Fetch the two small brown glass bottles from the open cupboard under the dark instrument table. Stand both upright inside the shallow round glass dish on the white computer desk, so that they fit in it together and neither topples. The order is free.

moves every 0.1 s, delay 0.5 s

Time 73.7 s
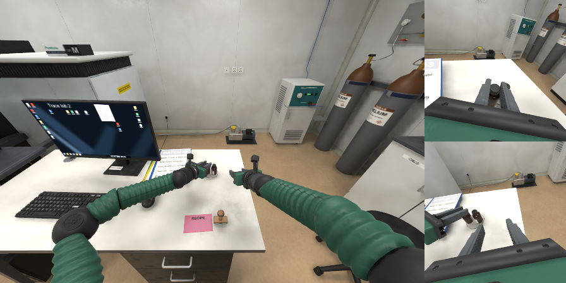C535 R531632376484559579598500520053e554551256 L495646405543543580588500452023e410601298 E500534

L501498499500500500514
L500498499500500500509
L500498499
hold
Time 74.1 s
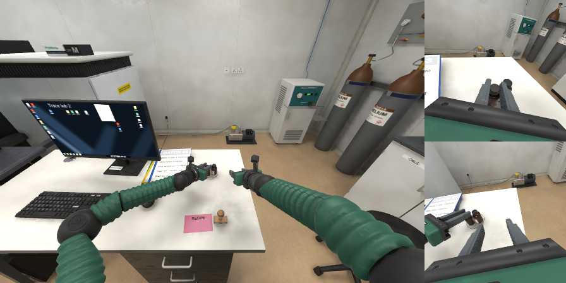C535 R531632376484559579598500520053e554551256 L495649406543542580588500452023e409606299 E500534

L500498497
L495491489
L489482479
L485477473
L482475471
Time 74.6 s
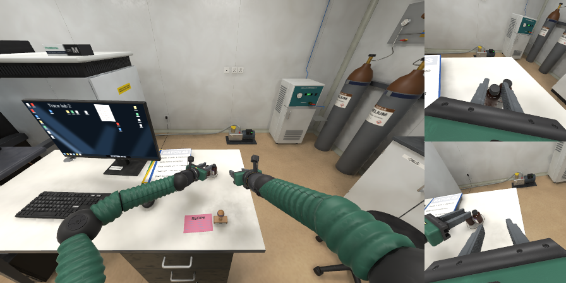C535 R531632377484559579598500520053e554551256 L495649406543542580588500452032e409605299 E500534

L478473469
R501498499 L474471468
L472470468
L473471469e493463453
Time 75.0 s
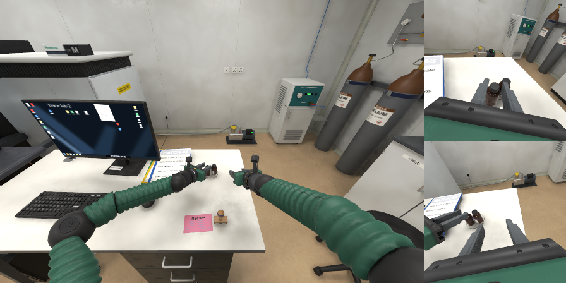C535 R531632376484559579598500520053e554551256 L493646401543542580588500453032e406603295 E500534

L477476474
L483481481
L491489490
L498495496
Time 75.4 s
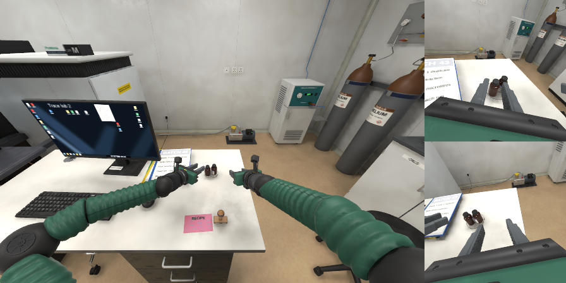C535 R531632377484559579598500520053e555551256 L483635389543542580588500453032e398592282 E500534

hold
hold
hold
hold
